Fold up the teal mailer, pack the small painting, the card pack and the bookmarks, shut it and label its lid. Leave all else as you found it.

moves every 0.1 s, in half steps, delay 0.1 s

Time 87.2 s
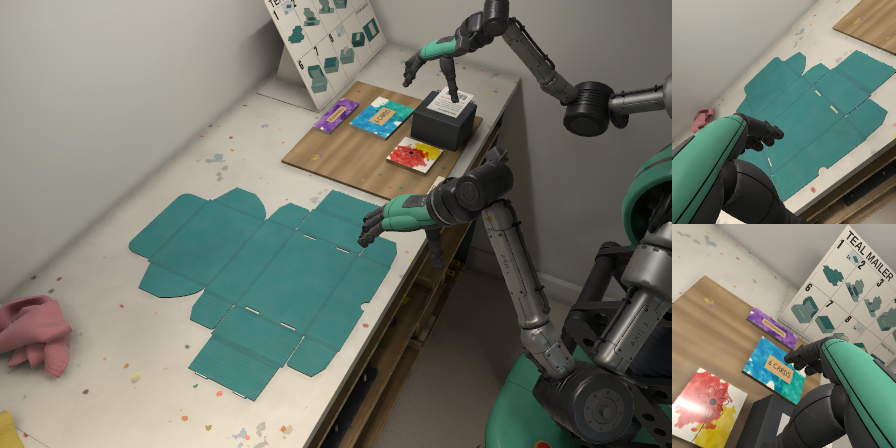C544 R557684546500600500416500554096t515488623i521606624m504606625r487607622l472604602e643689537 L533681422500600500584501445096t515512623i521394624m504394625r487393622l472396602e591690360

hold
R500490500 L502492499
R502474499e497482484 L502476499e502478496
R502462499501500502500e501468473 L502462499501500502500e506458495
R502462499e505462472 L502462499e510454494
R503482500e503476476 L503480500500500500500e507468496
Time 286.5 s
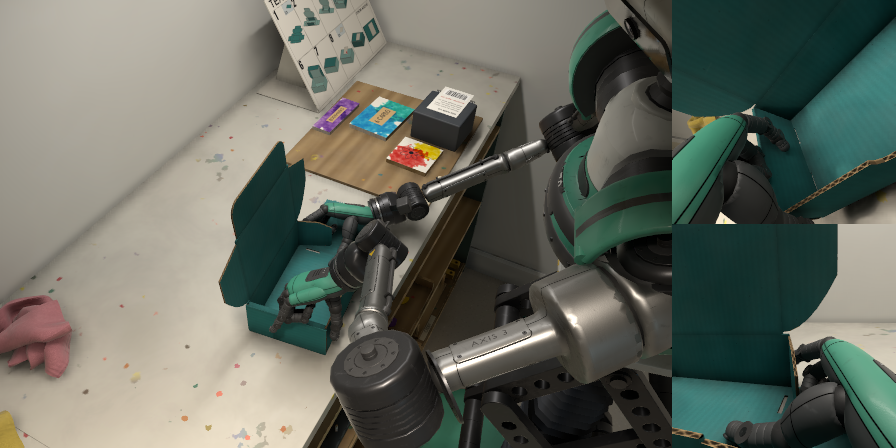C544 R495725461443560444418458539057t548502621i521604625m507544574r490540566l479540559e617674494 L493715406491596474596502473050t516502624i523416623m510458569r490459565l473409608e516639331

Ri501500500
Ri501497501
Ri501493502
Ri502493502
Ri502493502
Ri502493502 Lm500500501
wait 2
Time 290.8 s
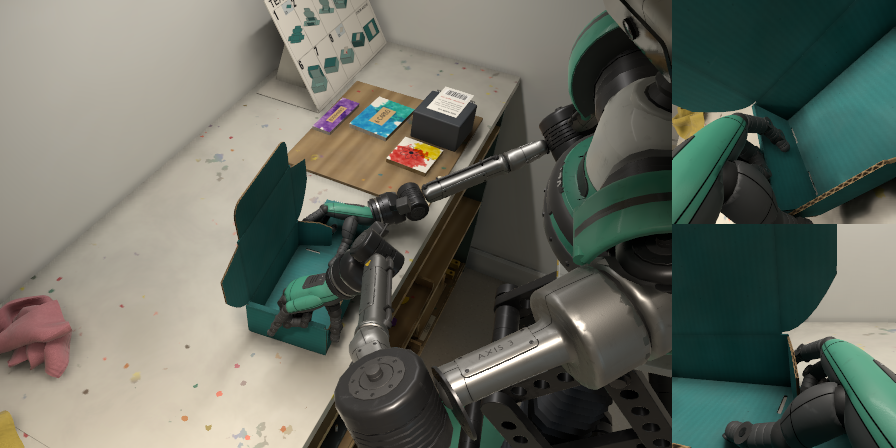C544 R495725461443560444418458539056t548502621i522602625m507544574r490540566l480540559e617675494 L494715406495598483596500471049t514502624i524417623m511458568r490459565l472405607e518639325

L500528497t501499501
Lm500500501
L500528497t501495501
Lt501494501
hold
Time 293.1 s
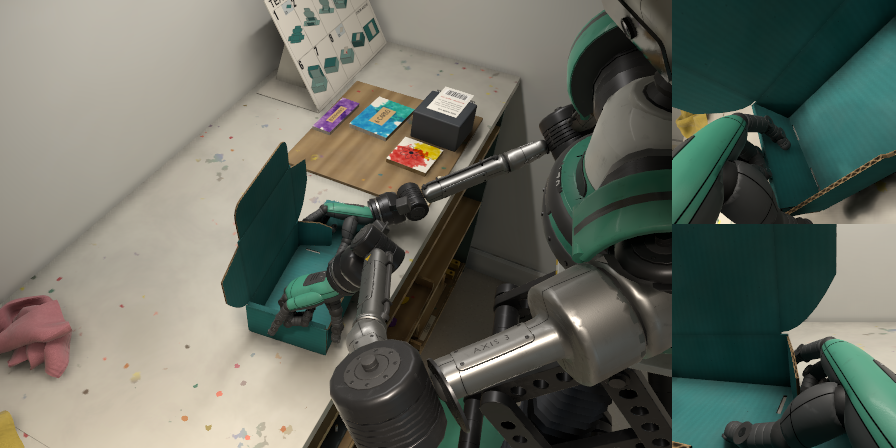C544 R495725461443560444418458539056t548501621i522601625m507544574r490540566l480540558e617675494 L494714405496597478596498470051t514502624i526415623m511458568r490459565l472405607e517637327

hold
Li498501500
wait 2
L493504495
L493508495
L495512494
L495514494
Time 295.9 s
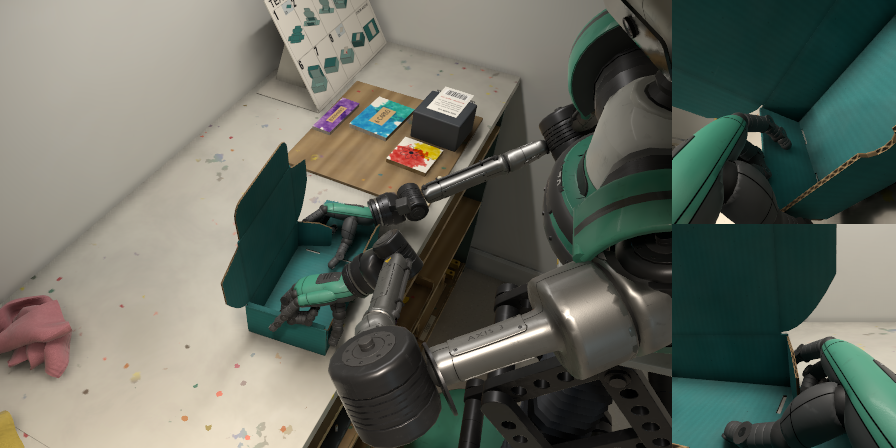C544 R494725461443560444418458539056t549502621i522601626m507544574r490540566l480540558e617675493 L493715405477593471595515471051t515502624i527415623m511458567r490459565l472405607e516640333

L499524493i498499500
Lt501498501i498500500
hold
Lt501497501
Lt501497501
L499528493t501496501
L499532493t502496501
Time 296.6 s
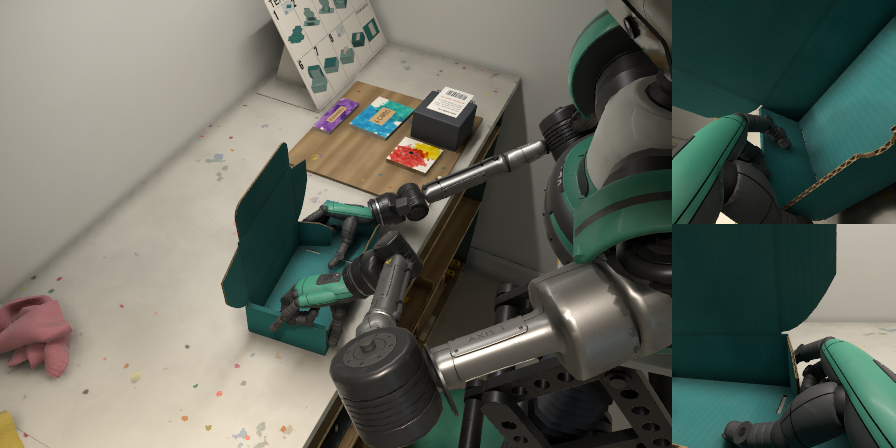C544 R494725461443560444418458539056t548502621i522601626m507544574r490540566l480540558e617675493 L493715405476593471595515471050t515502624i527415623m511457567r490459565l472405607e516641333

L500538494
L500540494
L501542492t502501499
Lt503500499
Lt504498499
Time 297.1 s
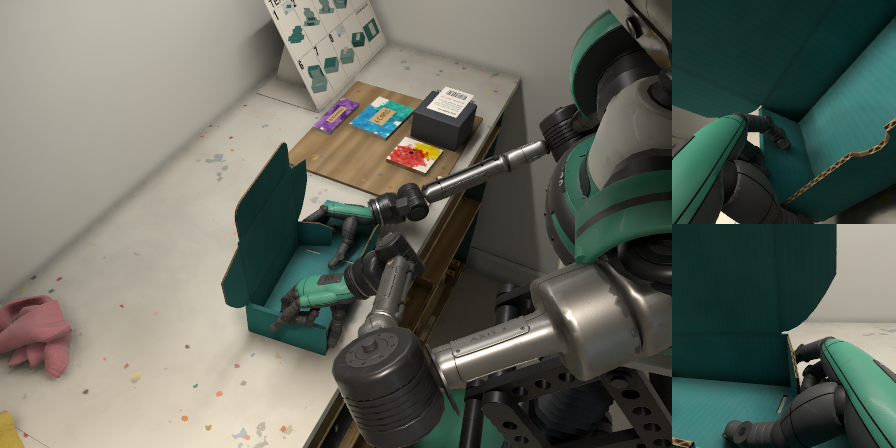C544 R495725461442560444418458539056t548502621i522601625m507544574r490540567l480540559e617675493 L493716405474592472594517472050t516502624i526416623m511457567r490459565l472405607e517642334

L501540492
Lt501499500
L501532492t499502500
L502524493
L500518494t497500501
L499510496t498499501
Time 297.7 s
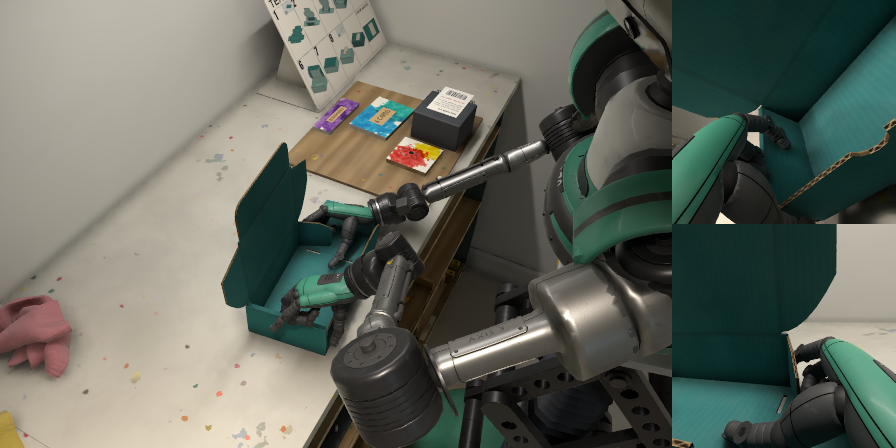C544 R494725461443560444418458539056t549502621i522601626m507544574r490540566l480540558e617675493 L493716405476593471595516472052t516503624i526415623m510457568r490459565l472405607e517641334

L500502497499500493500
L501496502
L501490504502500493500
L499486508505500493500
L499488511506500492500
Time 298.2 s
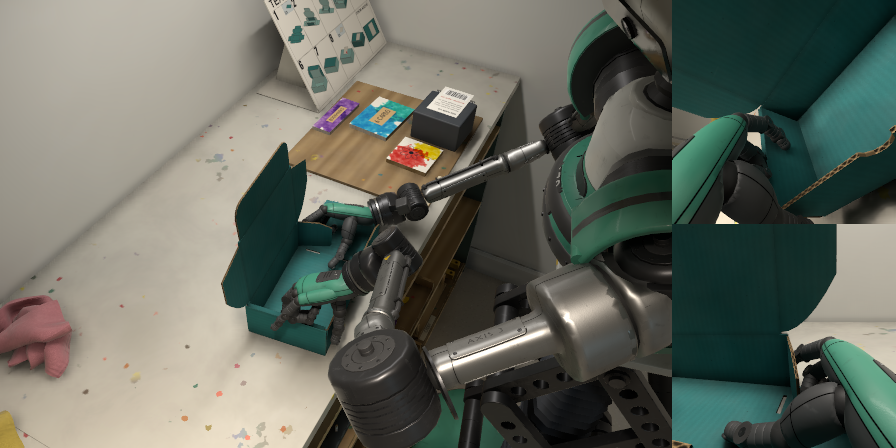C544 R494725461443560444418458539056t549501621i522601626m507544574r490540566l480540558e617675494 L494714406480594472595511472050t515502624i525415623m511458569r490459565l472405607e516640332

L499494511506500492500t499499500
L499498508505500493500
Lt498499500e497494500
L498502501
hold
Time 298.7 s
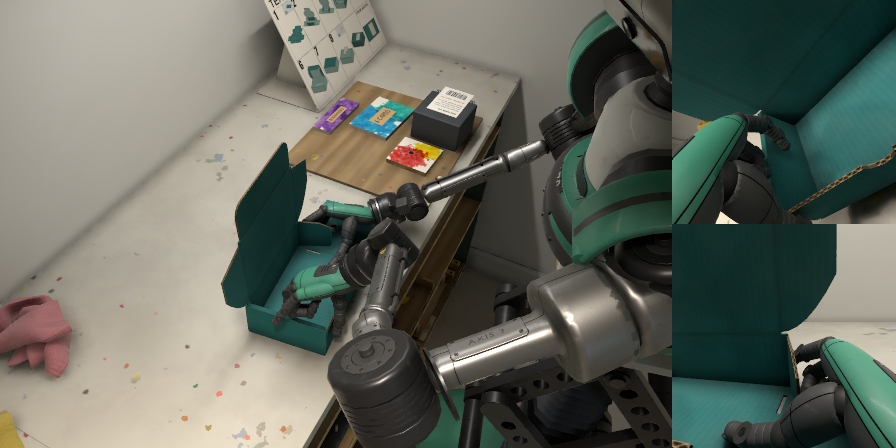C544 R494725461443560444418458539056t549501621i522601626m507544574r490540566l480540558e617675494 L495712408485596476596508472049t513501624i525415623m511458568r490459565l472405607e516639332

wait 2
L497468503t502496500i490495501m496499506r500501501l504532501
L498436504500502500500l507555482
L498436510500512497500l506549455
L498458513500524494500t501498500i498503500m499499501l502521453e494466481
L496478514499532493500t500499499i500501500l500501475
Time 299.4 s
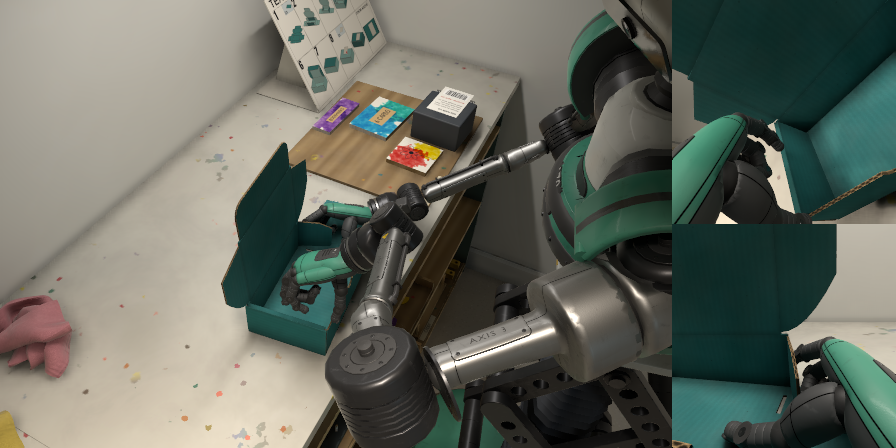C544 R494725461443560444418458539056t549501621i522601626m507544574r490540566l480540558e617675494 L495702408484596476595508468048t515497624i515410624m507457574r490460566l479460587e515635330

L495494512501536492500l500498494
L496500514501538492500l501500498
L498500513502538493500i500499500
L498500513502536493500l500500499
L496500514502536490500
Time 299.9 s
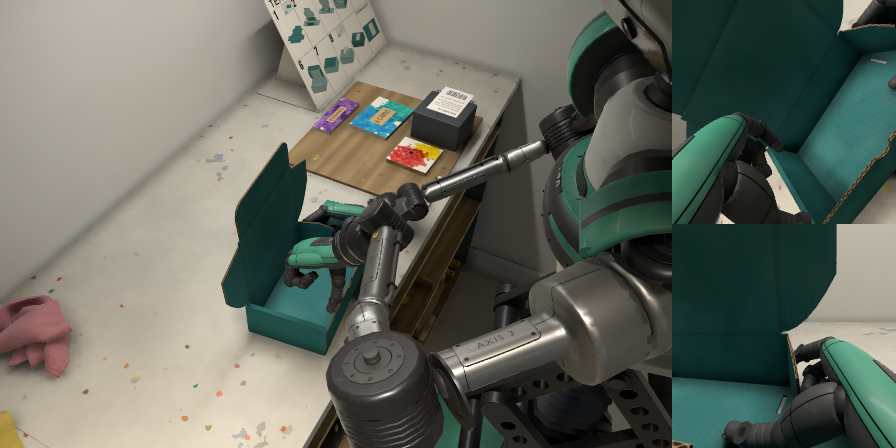C544 R494725461443560444418458539056t549501621i522601626m507544574r490540566l480540558e617675494 L495699412483597482579502439047t515496624i515411624m506457574r490460566l479461560e516629323

L495500512502538490500e503478482
L495500512502538493500
L495500512502536493500
L495500515502536490500
L495500515502538490500
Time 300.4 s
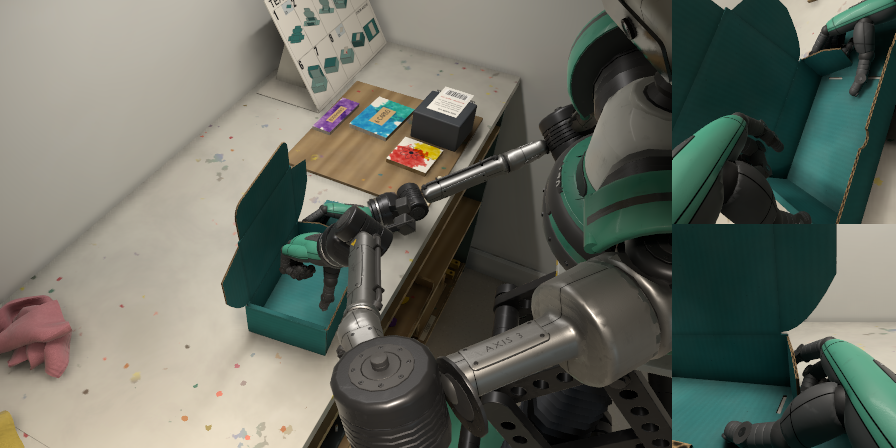C544 R494725461443560444418458539056t549501621i522601626m507544574r490540566l480540558e617675494 L495699416485598488553498415047t515496624i515411624m506457574r490460566l479461560e516625319

L496500514501538492500
L498500513501536492500
L496500514501536492500
L496500514501538492500
L493500514502538493500
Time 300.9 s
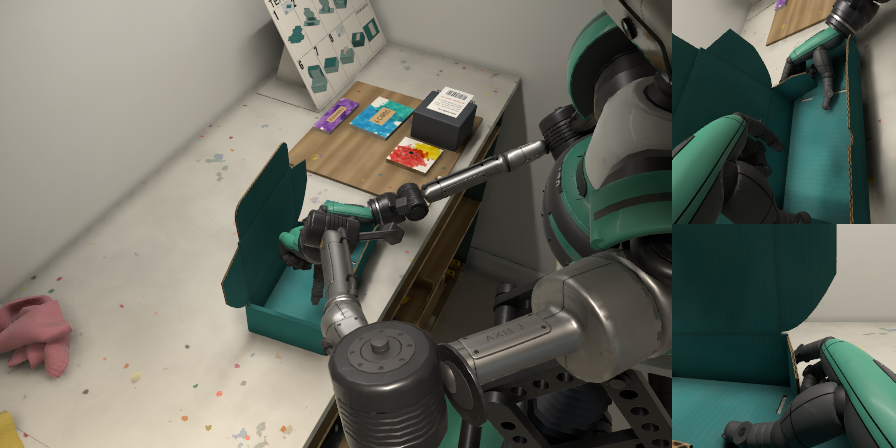C544 R494725461443560444418458539056t549501621i522601626m507544574r490540566l480540558e617675494 L495699420490599494517495401047t515496624i515411624m506457574r490460566l479461560e515620322

L493500514502538493500
L496500514501538492500
L497500515502538490500
L496502514502536490500
L495522512499532493500
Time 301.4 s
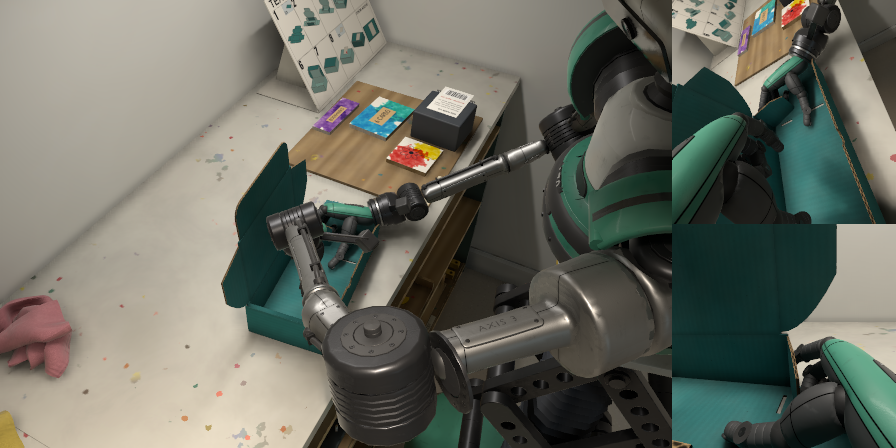C544 R494725461443560444418458539056t549501621i522601626m507544574r490540566l480540558e617675494 L495698423496600498481497402047t515496624i515411624m506457574r490460566l479461560e513624327

L496546511500528494500e496532535
L498570507502516496500e499538530
L496584501500506500500e505544522
L496584498e507544520
L497572500e508536519
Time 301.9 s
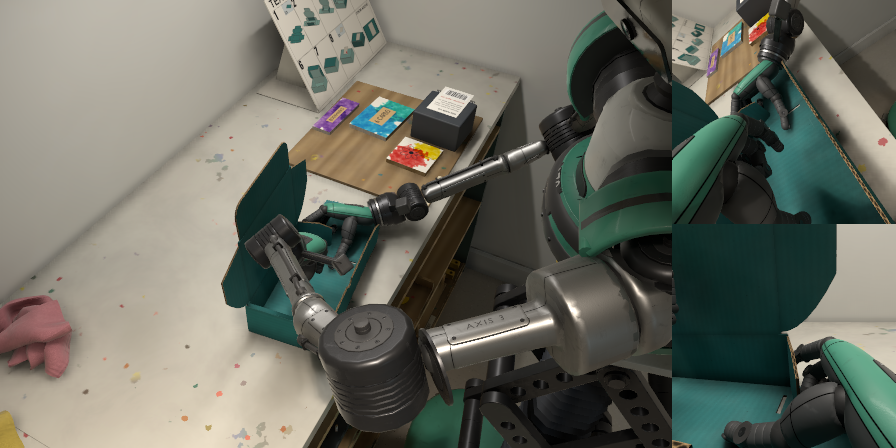C544 R494725461443560444418458539056t549501621i522601626m507544574r490540566l480540558e617675494 L494714425499600498464498407047t515496624i515411624m506457574r490460566l479461560e514634335

L498554501e507528515
L498536501e505518509
L498528501
R503524500503500497500 L499532498
R502510499498498486500 L497534497i499497501
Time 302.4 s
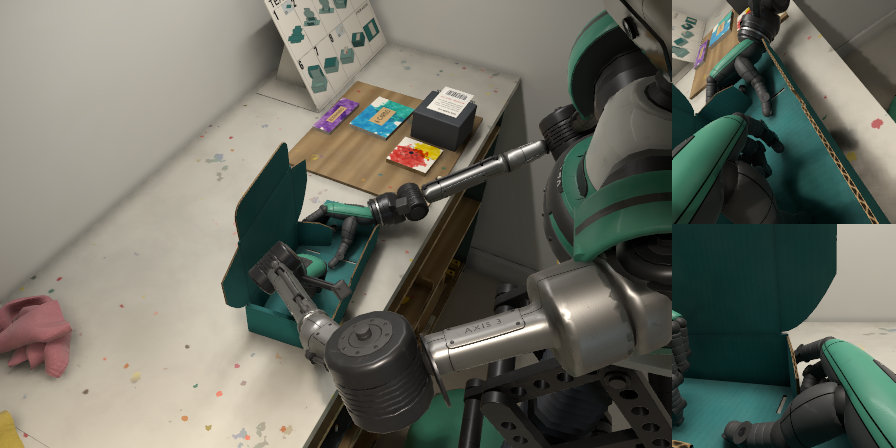C544 R495725461443560444418458539056t548502621i522601626m507544574r490540566l480540559e617675494 L494723426499600500465500406046t515496623i516413623m506457574r490460566l479461560e515639337

R500494497491496474500 Lt498499500
R497482497487496469500i499501500 Lt497498500i498495501
R495474497485496468500i498499500 Li498494501
R492472499484496466500i498499500 L499534493i498493501
R490474503483496467500i500498501
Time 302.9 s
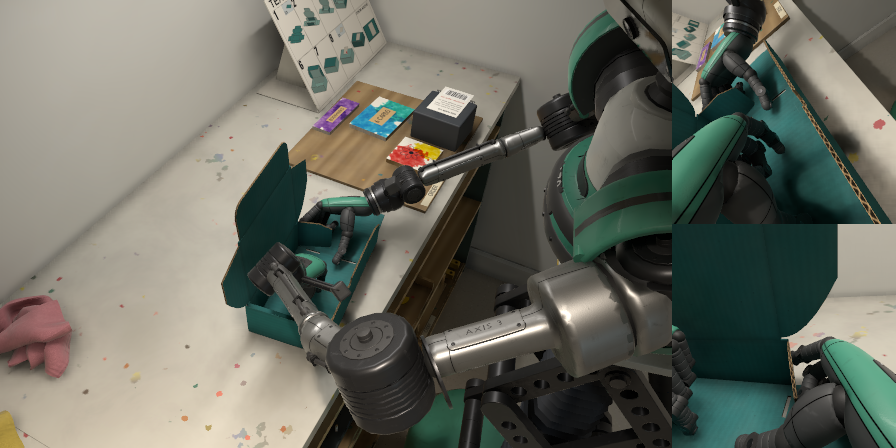C544 R496722460458565437410481540062t534497623i520603625m507544574r490540567l479539559e615670500 L494723426499600501464501407047t515497623i516414624m506457574r490460566l479461560e515639337

R491480508483498467500i502494502 Lt497497499i498492500
R490482513483500467500i502498501 Li498492500
R495478531481498469500i501502499 Lt498498500i498492500
R500472550482494470500i501507498 Li498492500
R511462565492490478500i500505499 Li498492500
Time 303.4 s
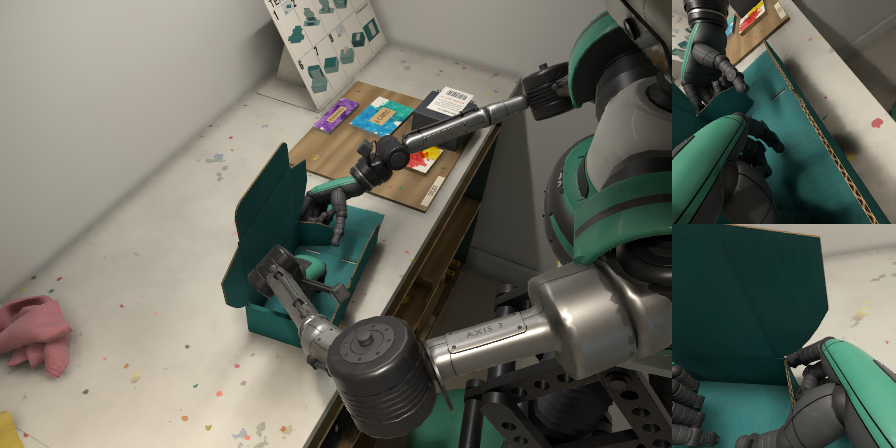C544 R495715462478562425409516539061t533496623i521599626m507544574r490540567l479539559e607660510 L494723425499600502464501407046t514495623i515412624m506457574r490460566l479461560e515640336

R520454570502486487500 Lt500499500
R528454563516484497500 Li498491499
R529458546527484503500 Li498490499
R528470521532486504500i500499500 Lt499499499
R526482499535490504500 Lt498499499
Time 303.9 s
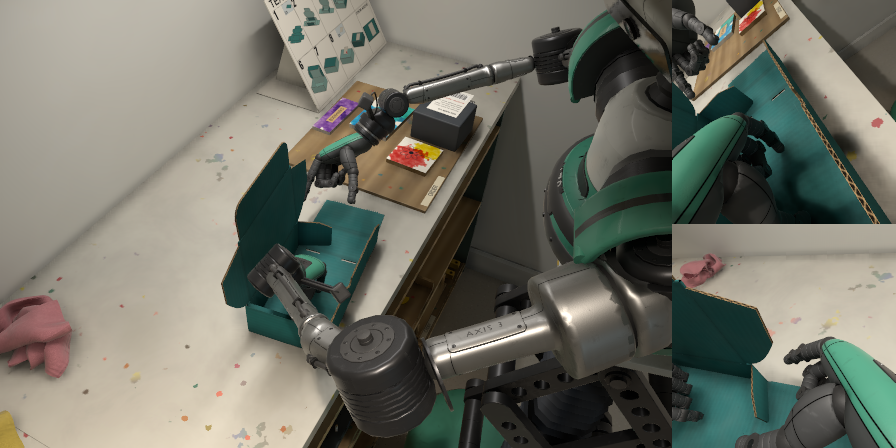C544 R504702478493571430407520530063t533496623i521604625m507544574r490540567l479539559e612644520 L494723425499600501464501407046t515495623i516412624m506457574r490460566l479461560e515639336

R524490488535492504500 Lt497499500i497490500
R524490485535492504500i500499501 Lt498499500
R525492486535492504500 Li497490500
R525492486535492504500i500501500 Lt498500500
R524492485535492504500i500501500 Li497489499
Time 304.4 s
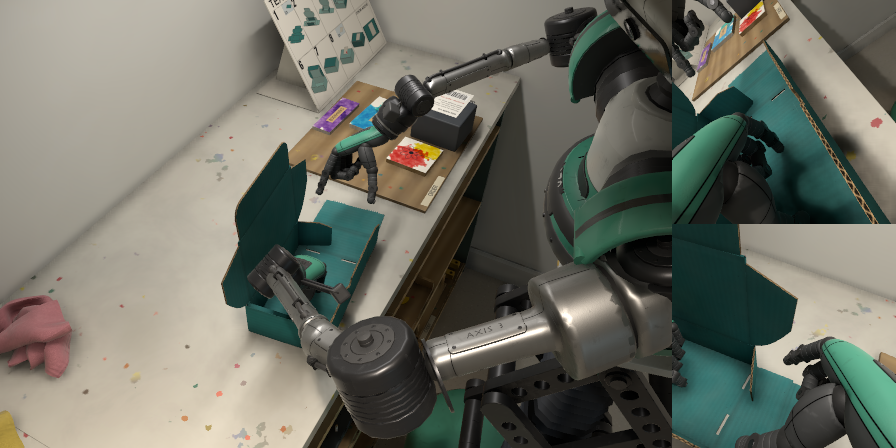C544 R512699475494591458404506528062t533496623i521603625m507544574r490540567l479539559e616639522 L494723425500600502464502407046t514495623i515412624m506457574r490460566l479461560e515640336

R523494483535492504500
R519500476536492498500 Lt498500501i497488499
R515506469536494493500
R511508464535494491500 Li498487498
R510508465532494491500
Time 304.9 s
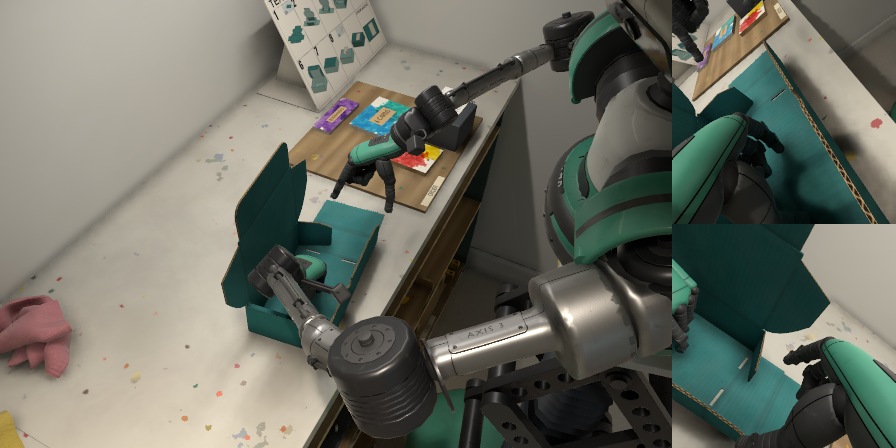C544 R519698469496599487403499522063t533496623i521604625m507544574r490540567l479539559e614643521 L495723425499600502464501407045t514495623i515413625m506457574r490460566l479461560e515640336

R503506479520496493500 Lt497501500
hold
R496504501 Li500496499
Li500497500
Li501499500
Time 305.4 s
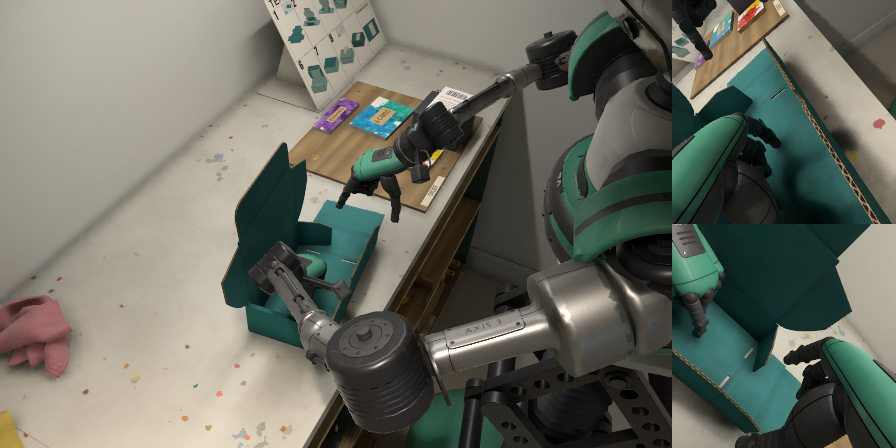C544 R521699465500600503402500520063t533496623i521604625m507544574r490540567l479539559e608649517 L494723426499600500465499406051t515497623i513404623m506457574r490460566l479461560e515639337

Lt497499500i501500501
R494502500 Li501501501
R494500500 Lt497499500i501503501
R494500500 Lt497499500i501504501
Li502505501
Lt498498500i502506501
Li502507501
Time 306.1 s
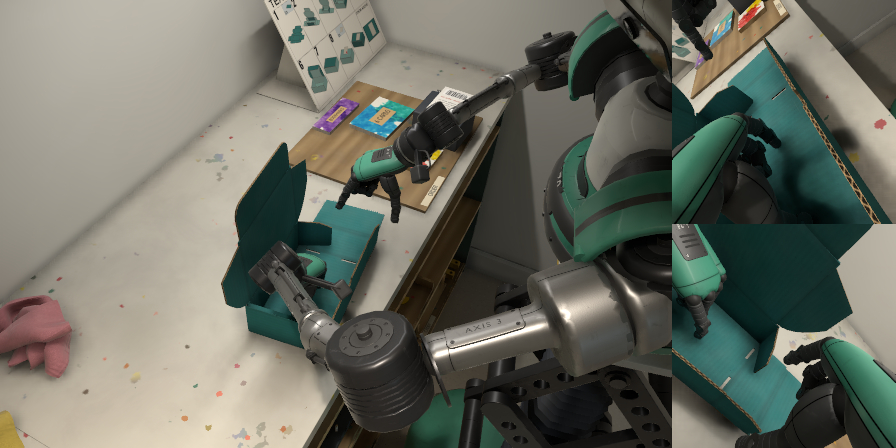C544 R521699465500600502402500520063t533496623i521604625m507544574r490540567l479539559e608649517 L494723426499600500465499406052t516497624i514405623m506457574r490460566l479461560e515639337

Li502508502
Rt496498501i498501500 Lt498497501i502509502
Rt489495501i496501499 Li502510502
Rt486493500i495501499 Lt498496500i502511501
Rt486494499i496503499 Lt498495500i501511501
Rt492497499 Lt498494500i501512501
Li501513501
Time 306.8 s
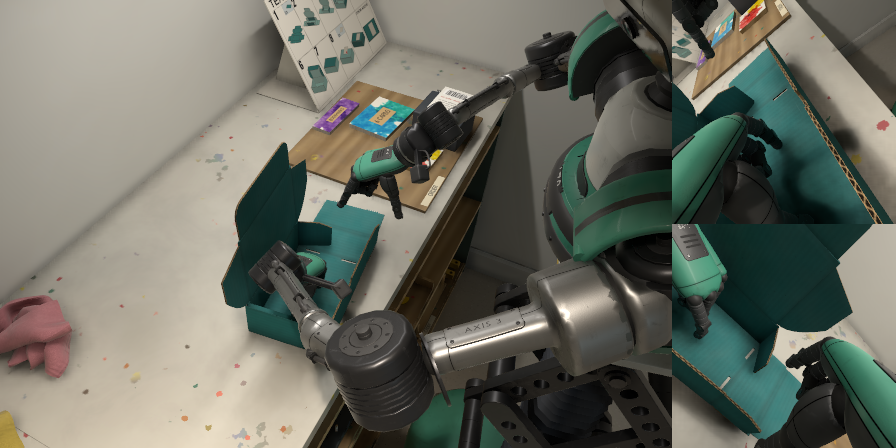C544 R521699465500600502402500520070t519489624i516603625m507544574r490540567l479539559e608649517 L494723427499600500465500406052t516499624i515407624m506457574r490460566l479461560e515639337

Lt499493500i502513501
Lt499492500i502514501
R499522498t500505502i500489502 Li502515501
R503554495500502500500t500511502i500484502 Lt499491500i502516501
R502574496i500485501 Li502517501
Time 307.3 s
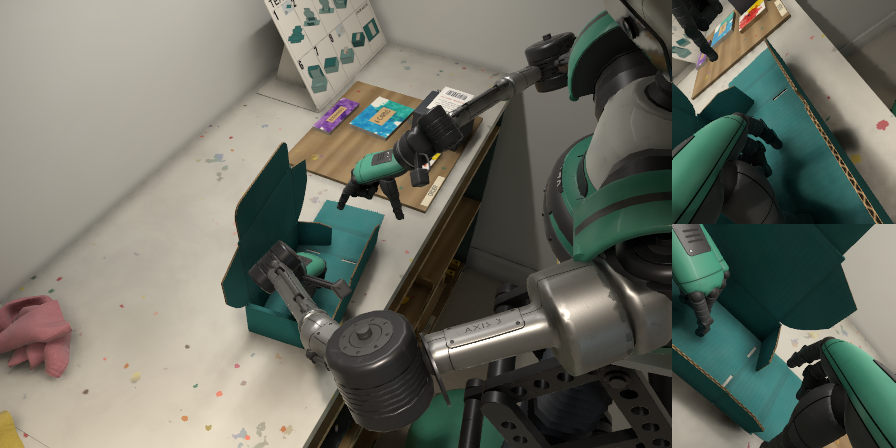C544 R521704464500600502402500520062t516493624i515595626m507544574r490540567l479539559e609651516 L494723426499600500465500406052t516499624i515406624m506457574r490460566l479461560e515639337

R492578499t499512500i500489500e500522487 Li502518501
R474558504t499509500i500489500 Lt499490500i502519501
R454526511t500509499i500496500
R443506507t500510500i500496500 Lt499489500i502520501
R438502495t500502500i500496500 Li502521500
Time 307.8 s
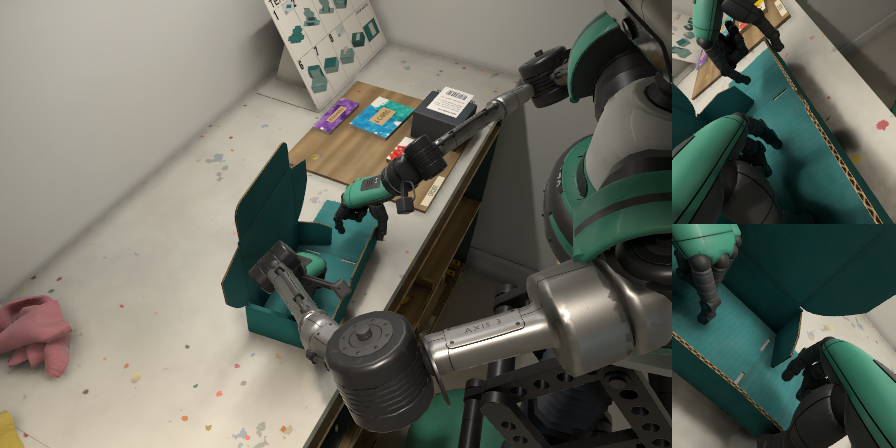C544 R514716465500600502402500520040t514508624i515582626m507544574r490540567l479539559e604657512 L494723427499600500465500406052t516499624i515407624m506457574r490460566l479461560e515639337

R445502479t501513500i501483498m500500498r500501498l500500499 Lt499488500i502522500
R459502459t503528496i503470493m500500497r500500497l500500497
R469502445t504536492i504467488m500500497r500500497l501500497 Li503522500
R475500443t503528492i502485495m500500497r500500497 Lt500488500i503522500
R477500446t501505499i499507503m500500497r500500497l501501498 Li503522500
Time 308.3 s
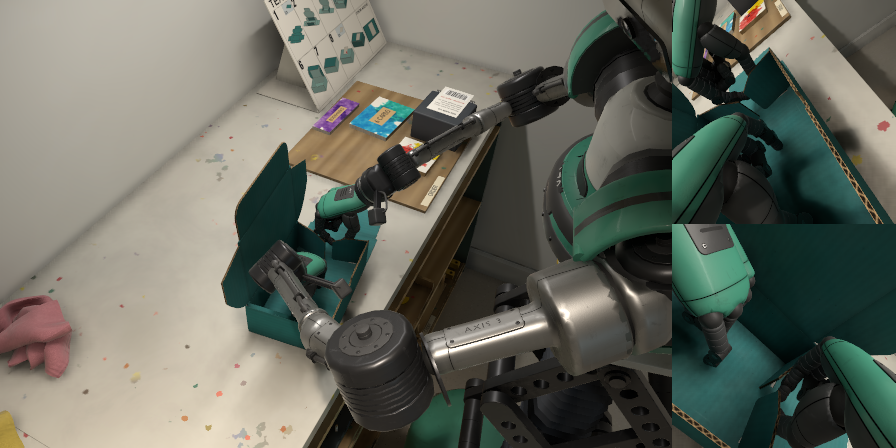C544 R504716456500600502402500520000t515537620i518548617m507544571r490540563l479539557e596662505 L494723427499600501465500406049t516497624i515409624m506457574r490460566l479461560e515639337

R477502446t501491503i498518507m500500497r500500497l500500498 Lt499488500i502522500
R482502457t500486504i498518506m500500497r500500497l500500498e471510472 Li502523500
R490502479t500484503i499515503m500500497r500500497l500500498
Rt500487502i499511501m500500497r500501498 Lt498489500i502522499
Rt500492501m500500499l500501500 Li502522499
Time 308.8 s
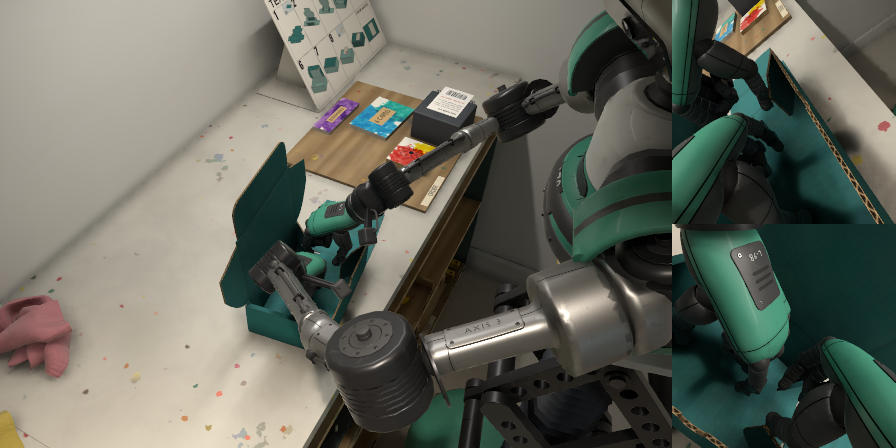C544 R500716446500600503402499520017t515525624i516570625m507544566r490540559l479540553e588666498 L494723427499600501465501406047t515495624i515410624m506457574r490460566l479461560e515639337

Rt500495501m500499508r500499504l500498504
Rt500492500i500505500m499500509
Rt500492500
R499502498t500492500r500500502l500500502
Rr500500502 Lt499489500
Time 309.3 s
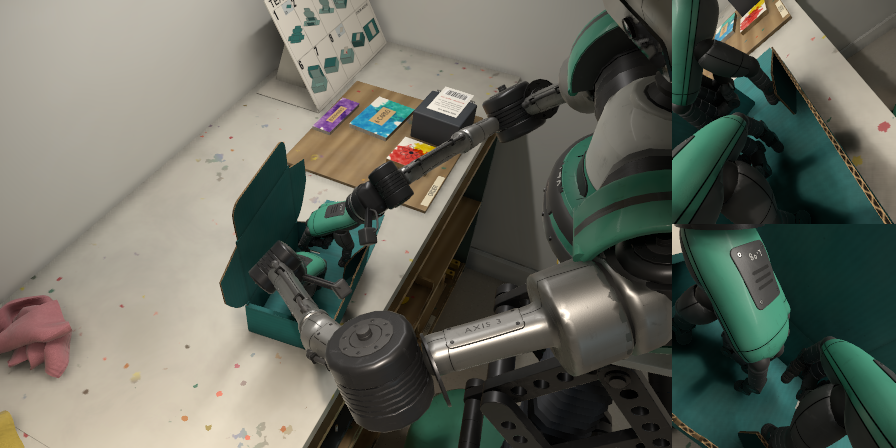C544 R501716446500600502402499520033t515513624i515579625m506544574r491539563l479538557e589666498 L494723427499600501465501406046t515495623i515412624m506457574r490460566l479461560e515639337

Li503520499
Rr500501501l500501501
Rt501499500r500501501
R496496501t501496499i500504500l500501501
R496470501502504499500t501490499i500510500r499500501 Li502519500
R497444505502506499500t500488499 Li502518500
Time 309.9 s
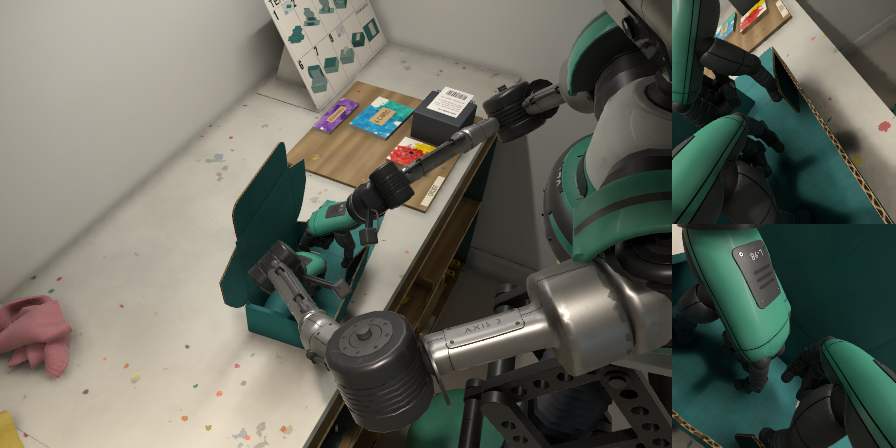C544 R501715446500600503402500521038t515510624i515582625m506544574r491540565l478539559e588666498 L494723427499600501465501406045t515495623i515412624m506457574r490460566l479461560e515639337

R501440523500506500500
R509452548499506498500t500494500
R517474569t500500501
R522498581t500504501e550464555 Li502518500
R519528568t500506500
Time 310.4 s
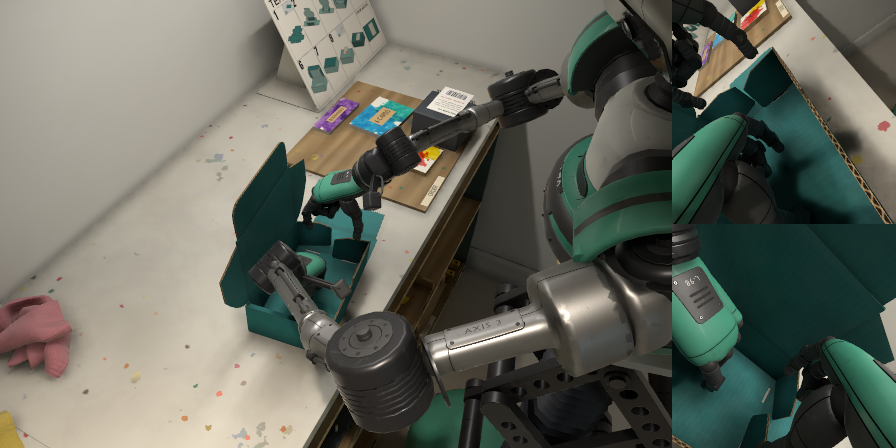C544 R505702458500600502403500525053t515499624i515589625m506544574r490540566l478539559e595659508 L494723427499600501465501406044t515493623i515412624m506457574r490460566l479461560e515639337

R510552542t500504500 Li502517500
R499562511
R491558487
R484536463
R480514452 Li501516500
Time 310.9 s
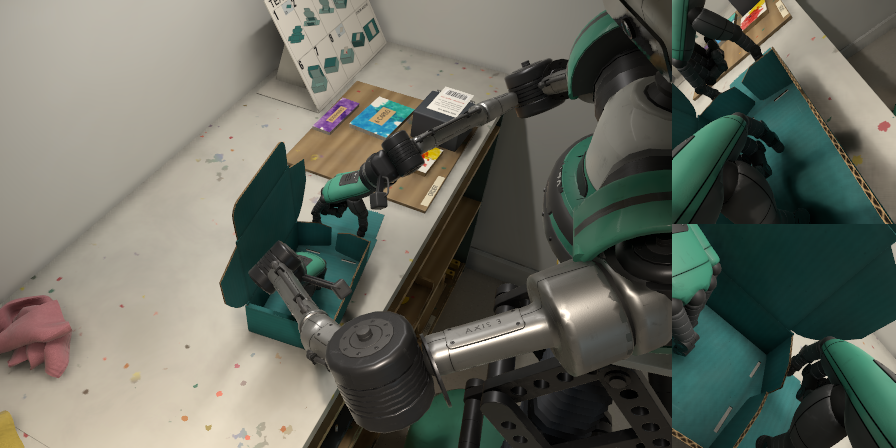C544 R506715463501600502403500525048t515504624i515589625m506544574r490540566l478539559e598662506 L494723427499600501465501406044t514493623i515412624m506457574r490460566l479461560e515639337

R480502452
R482502455i500500501
R482502455 Li502515500
R482502457
R488502474i500501500e483504486
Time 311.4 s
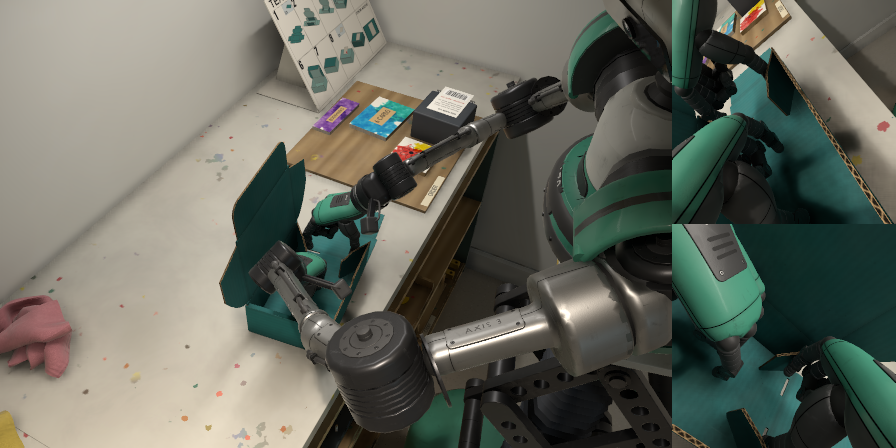C544 R503716452501600502403500525047t514505624i515589626m506544574r490540566l478539559e592666500 L494723427499600501465501406044t514493623i515412624m506457574r490460566l479461560e515639337

hold
L500534487i502514500
R496502501t502499500
Rt501495500i500505499
R494500502t501488500i500512499
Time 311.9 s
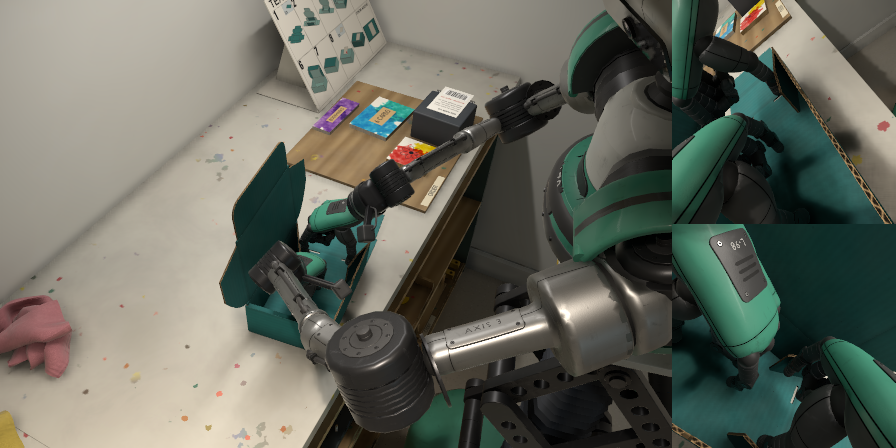C544 R501716448501600502403500525047t515504624i515589626m506544574r490540566l478539559e590667498 L494723427499600501465501406043t514493623i515412624m506457574r490460566l479461560e515639337

R492500507t501482498i500519497
R492500507t501483496i501516496 Li502514500
R494500508t501488496i501510496
Rt500491496 Li502513500
Rt500494497i500504498
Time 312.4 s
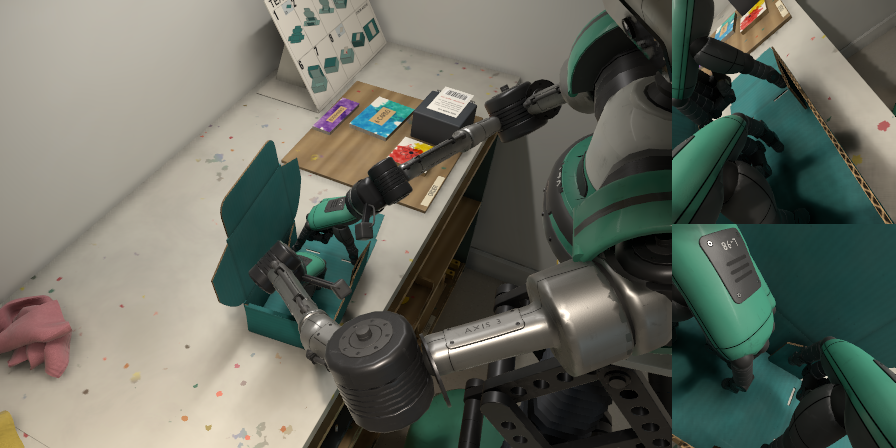C544 R500715450500600502403500525072t517488623i516606624m506544574r490540566l478539559e590666498 L494723427499600501465500406043t514493623i515412624m506457574r490460566l479461560e515639337

Rt501496498 Lt499492500
Rt499497499 Li501513500
Rt498498499
Rt501498499i500504498
Rt499498499
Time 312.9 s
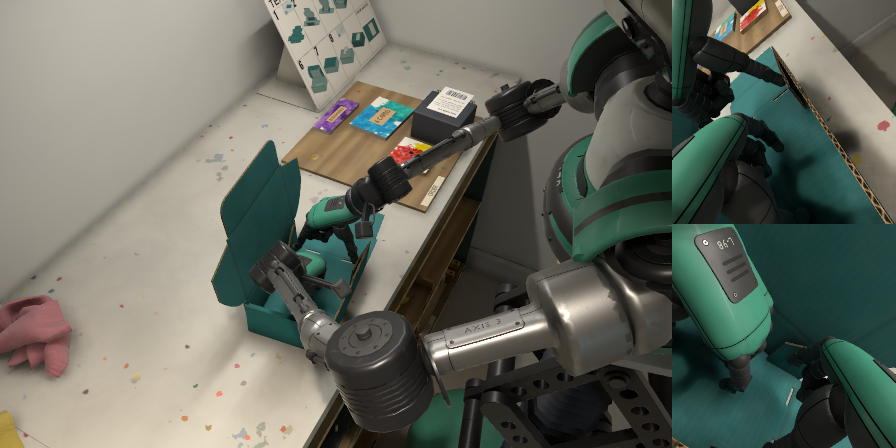C544 R501715450500600502403500525071t516489622i516605624m506544574r490540566l478539559e590666498 L494723427499600501465500406043t514492623i515411624m506457574r490460566l479461560e515639337

Rt502497499i499503498
Rt500498499
Rt503497499
Rt502498499 Li501512501
hold
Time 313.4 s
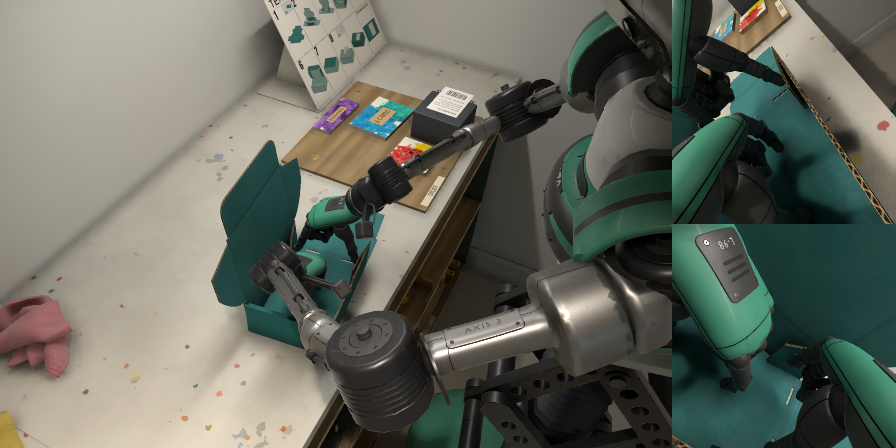C544 R501715450500600502403500525070t516489622i515603624m506544574r490540566l478539559e590666499 L494723427499600501465500406043t514492623i515411624m506457574r490460566l479461560e515639337

R497492500t500507503i500496501
R499468498t499513503i500490501 L500534487494500500500
R501442502500498500500t499513501i501489500 Li502512500
R503428510500494500500t499508500i500493499
R503438516500484500500t500507499i500492499
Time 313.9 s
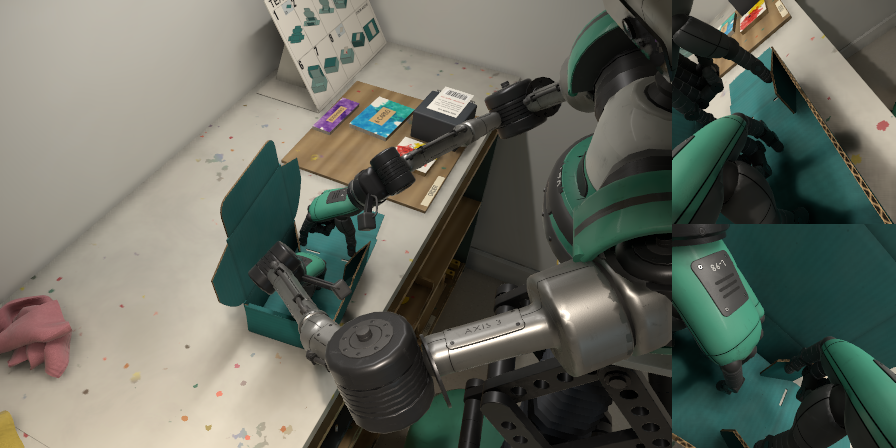C544 R501708450500600502403500525051t515502625i515592626m506544574r490540566l478539559e589665500 L494723427499600501465500406043t514492623i515411624m506457574r490460566l479461560e515639337

R504468520500472500500t500510500i500488500
R504492520500466500500t500507500i500493500
R504500523498464501500t501523497i502478497m501500497r500501498l501500498
R504500523498462501500t500501500i500498500m501500500r500501500l501500500 Lt499493500i501512501
R503500521498462501500t500503500i500497500m500500501r500500501
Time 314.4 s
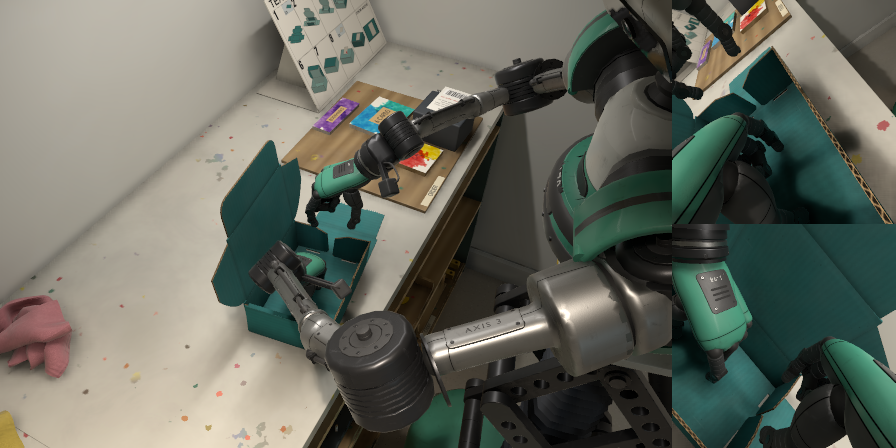C544 R504699455498600502400498496021t515522624i516571624m506544573r490540565l479539558e596656511 L494723427499600501465500406043t514492623i515411624m506457574r490460566l479461560e515639337

R501500523497464500500t500493501i499508501
R501500523497464500500t500497500e516462528
R501498523498464501500
R503500521498462501500
R503500521498462501500 Lt499494500
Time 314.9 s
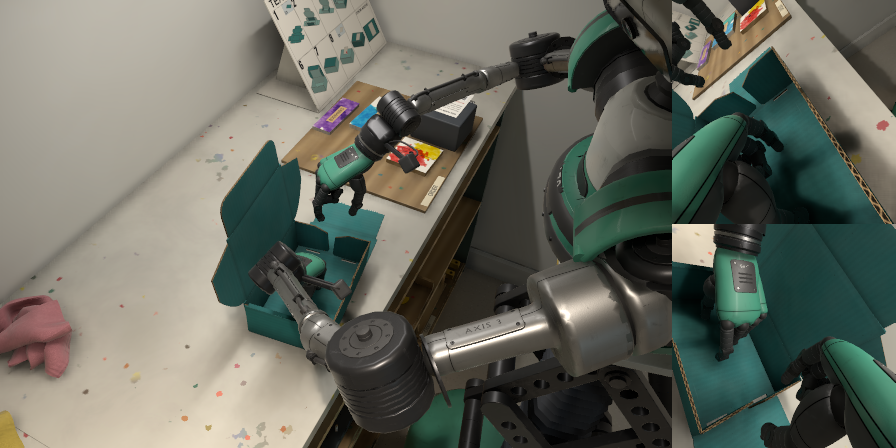C544 R506699461496600501408497461031t515516624i515578625m506544574r490540566l479539559e601647517 L494723426499600501465500406043t514492623i515411624m506457574r490460566l479461560e515639337

R504500523498464501500
R504500523498464501500
R503500521498462501500
R501500523500462500500
R503500521499462498500
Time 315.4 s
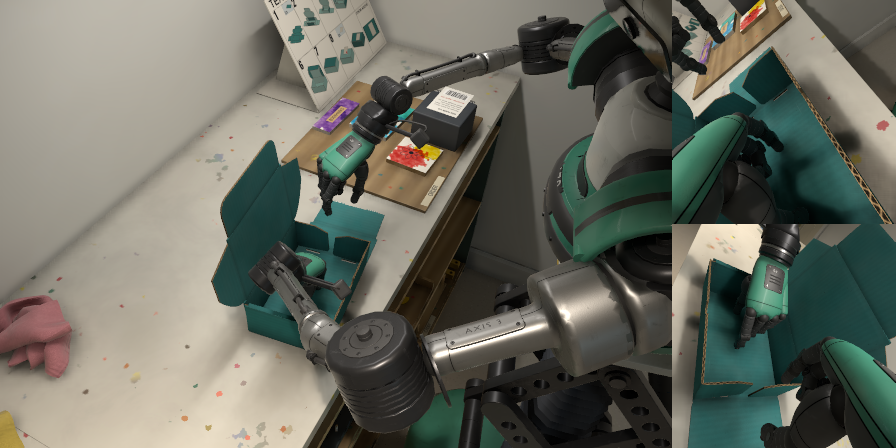C544 R508698466494600498425495434031t515515624i515578625m506544574r490540566l479539559e602643520 L494723426499600501465500406043t514492623i515411624m506457574r490460566l479461560e515639337

R504500520497462500500
R503500521498462501500
R503500521500462500500
R503500521500462500500
R505514533498466501500
